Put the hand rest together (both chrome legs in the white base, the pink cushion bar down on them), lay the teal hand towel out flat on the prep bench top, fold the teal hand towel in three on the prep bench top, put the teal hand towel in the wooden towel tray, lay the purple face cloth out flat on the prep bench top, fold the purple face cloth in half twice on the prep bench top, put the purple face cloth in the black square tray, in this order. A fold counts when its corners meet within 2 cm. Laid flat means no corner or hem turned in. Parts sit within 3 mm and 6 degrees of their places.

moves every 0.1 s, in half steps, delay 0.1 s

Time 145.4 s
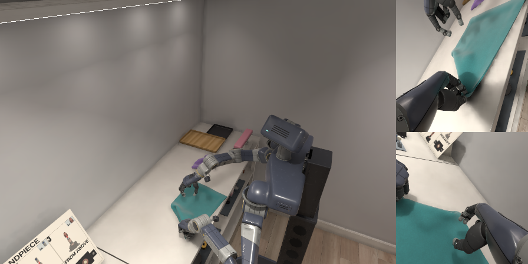C530 R495770535499600496400499493043t515518625i523576625m506576625r490540566l479539559e569746597 L493789479490599495547501412000t515455623i524445625m505455621r490457556l478458551e546743390

R576500536507486499500
R576506536506486497500
R578510535503488497500
R580514532501488499500e588520523
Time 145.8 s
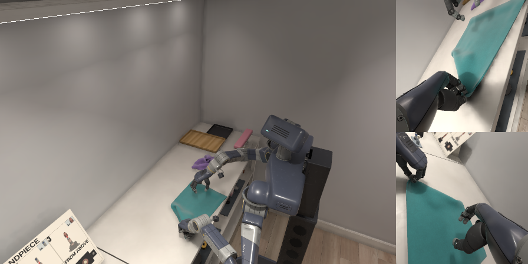C530 R512770543499600500402499482043t515518625i523576625m506576625r490540566l479539559e583749605 L493789479490599495547501412000t515455623i524445625m505455621r490457556l478458551e546743390

R582522528501488499500
R581526524501488499500
R573524515499490499500
R561520507499492499500
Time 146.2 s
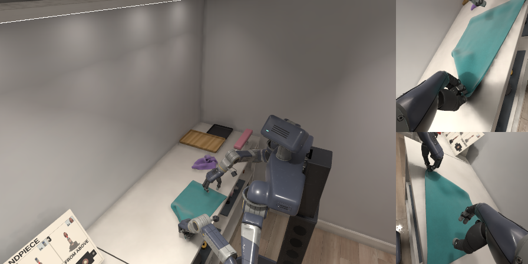C530 R530774549499600501404500474043t515518625i523576625m506576625r490540566l479539559e605755608 L493789479490599495547501412000t515455623i524445625m505455621r490457556l478458551e546743390

R541514506500494500500e554500500
R524508505500496500500
R511504503
hold
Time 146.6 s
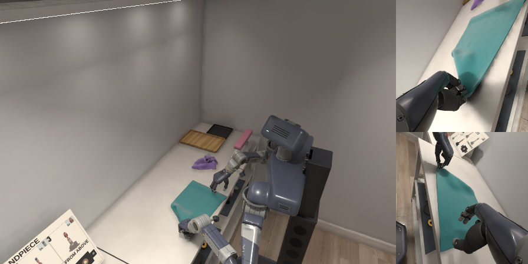C530 R539778551499600500405499469043t515518625i523576625m506576625r490540566l479539559e619756607 L493789479490599495547501412000t515455623i524445625m505455621r490457556l478458551e546743390

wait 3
R501500501
hold
hold
R501500499
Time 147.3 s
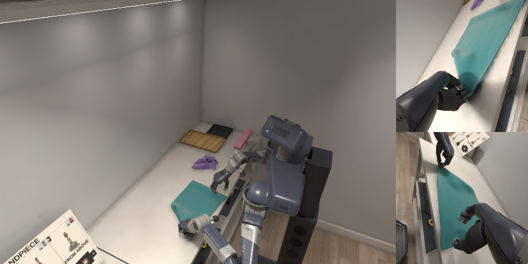C530 R539778551499600500405500469043t515518625i523576625m506576625r490540566l479539559e619756607 L493789479490599495547500412000t515455623i524445625m505455621r490457556l478458551e546743390

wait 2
R503504500
R504510502500504500500
R506518503500508500500
R507524502500510500500
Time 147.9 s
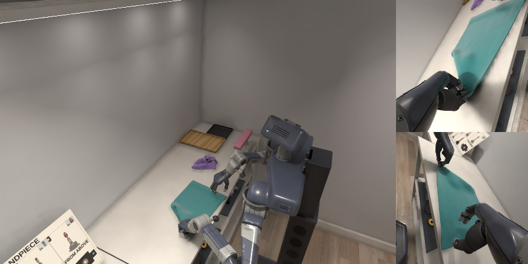C530 R540780551500600500404500471043t515518625i523576625m506576625r490540566l479539559e620756607 L493789479490599495547500412000t515455623i524445625m505455621r490457556l478458551e546743390

R508532500500512500500
R507536502500510500500
R504534502500506500500
R501530501
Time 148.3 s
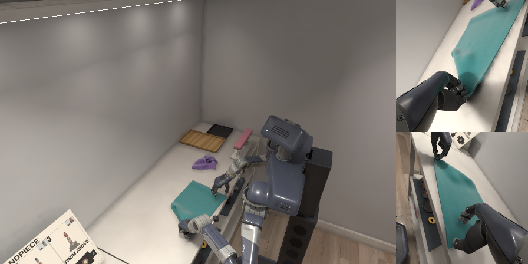C530 R541787552500600500402500478043t515518625i523576625m506576625r490540566l479539559e625760603 L493789479490599495547500412000t515455623i524445625m505455621r490457556l478458551e546743390

R501522501
R503512500
hold
Rm500500501
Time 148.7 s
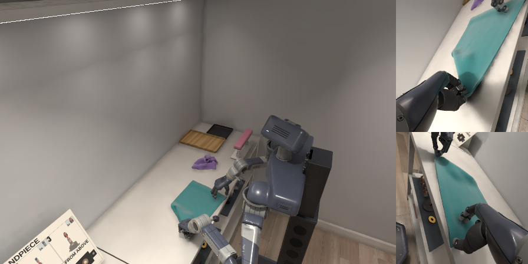C530 R541790552500600500402500479043t515518624i523576625m506576625r490540566l479539559e628760602 L493789479490599495547501412000t515455623i524444625m505455621r490457556l478458551e546743390

Rt500499500
hold
Rt500504500i500497501m500497501
Ri500496500m500495500
Rt500505500i500495500
Rt500505500i500494500m500495500
Rt500505500m500495500
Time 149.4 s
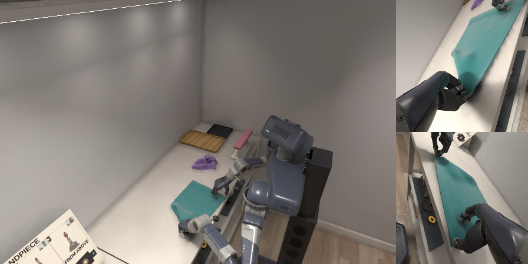C530 R541790552499600500402500479038t515519624i523573625m506573625r490540566l479539559e628760602 L493789479490599495547501412000t515455623i524444625m505455621r490457556l478458551e545743390

Rt500505500i500495500
Rt500505500i500494500m500495500
Rt500506500i500494500m500495500
Ri500494499
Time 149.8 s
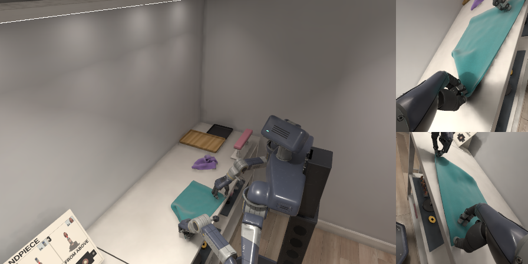C530 R541790552500600500402500479031t515521625i523567626m506568625r490540566l479539559e628760602 L493789479490599495547501412000t515455623i524444625m505455621r490457556l478458551e545743390

Rt500507499i500493499m500495500
Rt501507499i500494499m500495500
Rt501507499i500495500m500495500
Ri500495500m500495500
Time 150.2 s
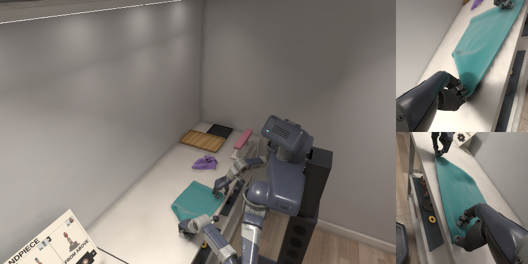C530 R541790552500600500402500479021t514525624i524560625m506563625r490540566l479539559e628760602 L493789479490599495547501412000t515455623i524444625m505455621r490457556l478458551e545743390

Rt500505500i500495500m500495500
Rt500505500i500494500m500495500
Rt500505500i500493499m500495500
Rt500506500i499493499m500495500
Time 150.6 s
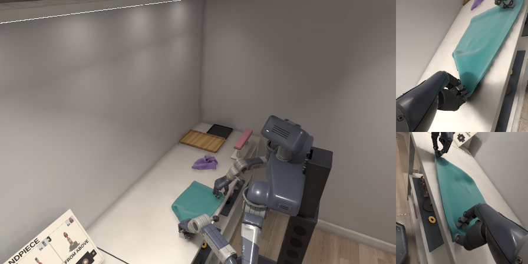C530 R541790552499600500402499479014t515528625i524556626m506559625r490540566l479539559e628760602 L493789479490599495547501412000t515455623i524444625m505455621r490457556l478458551e545743390

R503508503t501502500i499493499m500494500
Ri499493498m500494499
Rt501505499i499497499m500498499
Rt501511498i499497499m499497498r500500499l500500499
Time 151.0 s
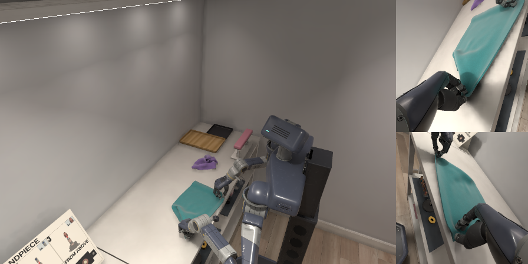C530 R541790552499600500402499479008t514529625i524550626m507555626r490540566l479539559e628760602 L493789479490599495547501412000t515455623i524444625m505455621r490457556l478458551e545743390

Rt501515496i499498499m499495497r500500497l501500497
Rt502516496i499497499m499494497
Rr500500497l501501497
Rr500500497l501501497
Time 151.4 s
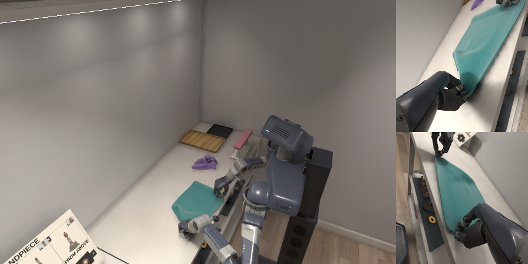C530 R541790552499600500402499479001t514534624i523546624m506553624r490540563l479539557e628760602 L493789479490599495547501412000t515455623i524444625m505455621r490457556l478458551e545743390

Rt503519494i498493497m499492497
R501506501t504528489i496489495m499488494r500500497l500500498
R501504501t504529488i496488495m499487494r500501497l500500498
R500504503i498488494
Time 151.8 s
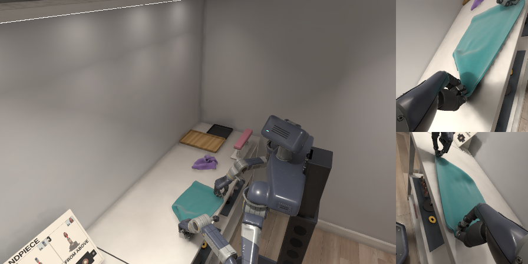C530 R541790552500600500402500479000t514537624i519545624m506552624r490540560l479540554e628760602 L493789479490599495547501412000t515455623i524444625m505455621r490457556l478458551e545743390

R500504503i500490495m499487493r500501498l500501498
Rr500501498
R501502501
R503502500t503526488r500501499l500501499
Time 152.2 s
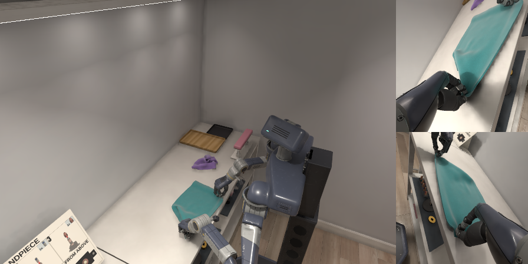C530 R541790552500600500402500479000t515538624i521541622m508551624r490541557l479541552e628760602 L493789479490599495547500412000t515455623i524444625m505455621r490457556l478458551e545743390

R503502500r499501499
hold
Rr500501499
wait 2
R503500500
R503498500
R503492500
R503486500
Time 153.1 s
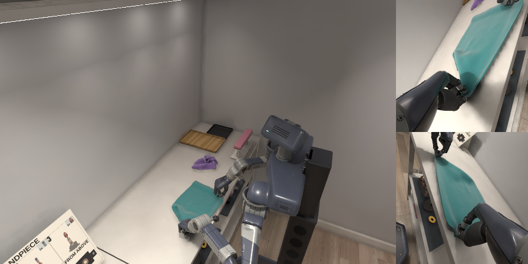C530 R541790552500600500402500479000t515539624i521541622m508551624r490543556l478542551e628760602 L493789479490599495547500412000t515455623i524444625m505455621r490457556l478458551e545743390

R503484500
R501482499m497488494
R503482500
R501484501
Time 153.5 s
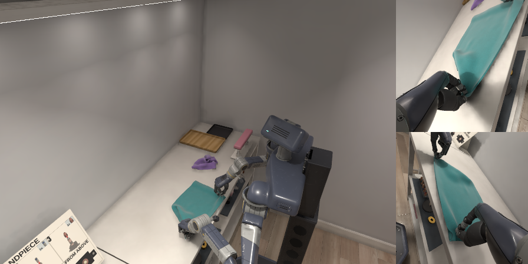C530 R541787552500600500402500479000t514539623i521541622m507550624r490543556l478542551e626760603 L493789479490599495547500412000t515455623i524444625m505455621r490457556l478458551e546743390

R500490500
R501494499
R503496500
Ri499496497
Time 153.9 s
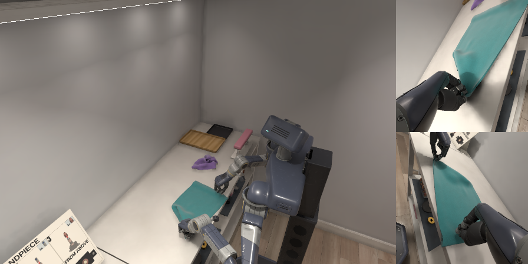C530 R541784552500600500402500479000t512543622i521540622m504547623r490543556l478542551e625760603 L493789479490599495547500412000t515455623i524444625m505455621r490457556l478458551e546743390

Ri499496497
Ri499497497
R500500500t505519491i499499499
R496500504500502500500t503511495i499501499m502496497r500499502l500499501
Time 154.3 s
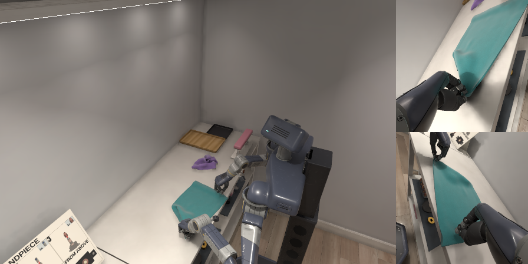C530 R541784552500600500402500479000t514546621i522541622m504547623r490543556l478542551e625759603 L493789479490599495547500412000t515455623i524444625m505455621r490457556l478458551e546743390

R487498509500504500500t501495501i502510502m502507501r500498506l501498506
R472494523500506500500t501485504i502516503m501513502r500497507l501498505
R459492532500508500500t500484504m501512502r500499507l500499504
R450492540500512500500i502513502
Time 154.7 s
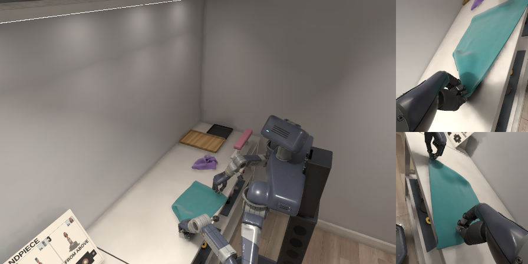C530 R537784555500600500402500482000t515548620i523548623m505552623r490540561l479540555e622760604 L493789479490599495547501412000t515455623i524444625m505455621r490457556l478458551e546743390

R444492545501514501500i500505501r500500502l500500502
R441494545501512501500r500500502
R443498544500512500500i499501500l500500502e464484511
R447502545500514500500l500500502
